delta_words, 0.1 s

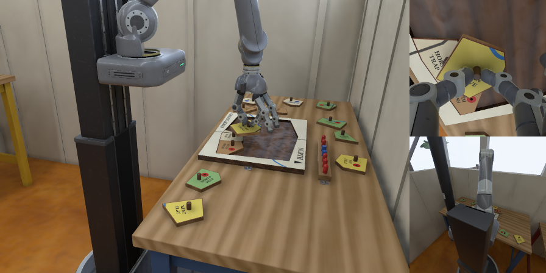R 166 422 1145, 2 100 -1, 83 -2 -55, 7, tips 0 -17 175, 30 94 176, 0 13 178, -30 95 176. Base. Camera 517, 0 39 92, 100 -1 0

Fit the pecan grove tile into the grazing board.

R left 3 up 1 away 23 cw 8 close 7t500510496i500500500m500483493r500500500 B500500500
